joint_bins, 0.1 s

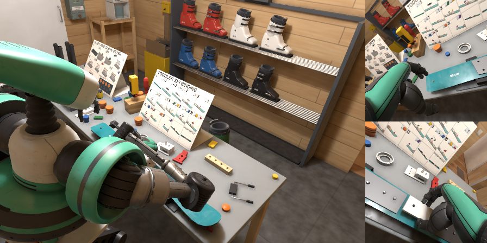R joints 56 29 -72 125 19 -109 91, 408 -33 79, 0 2 -100, 95 -30 0, 36, tips 15 18 125, 24 69 125, 7 70 126, -10 42 57, -22 41 52. L joints 97 91 -91 133 63 -63 48, 436 302 171, 0 0 -100, -100 1 0, 75, tips 15 -2 125, 24 -91 126, 6 -92 125, -10 -40 66, -22 -39 59. Torso joints 252. Base. Camera -255 -528 817, 75 37 -55, 47 -88 5

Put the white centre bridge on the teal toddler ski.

127 128 127 127 127 129 128 57 128 128 128 128 128 128 128 128 128 128 128 128 128 128 128 128 128 128 128 128 128 128 198 128 128 128 128 128 128 128 128 128 128 128 128 128 128 128 128 128 128 128
